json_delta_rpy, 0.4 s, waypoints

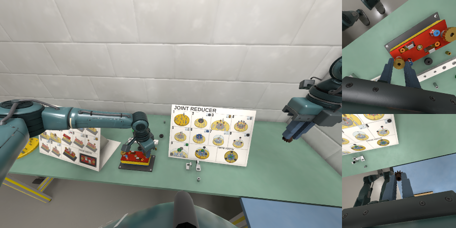R 391 -350 327, 0 -1 -100, 0 -100 1, 13. L 429 158 99, -1 1 -100, 70 71 0, 26. Base. Head 5 38. Camera 115 7 600, 78 7 -62, 9 -100 0

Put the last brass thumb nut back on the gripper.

{"right": {"position": {"x": 0.0, "y": 0.2, "z": 0.0}, "grip": 0.00}, "left": {"position": {"x": 0.8, "y": 1.4, "z": 0.3}, "rotation": {"roll": 0.1, "pitch": 0.0, "yaw": 0.2}, "grip": 0.37}, "base": {"forward": -0.1, "left": 0.0, "turn_left": 0.0}}
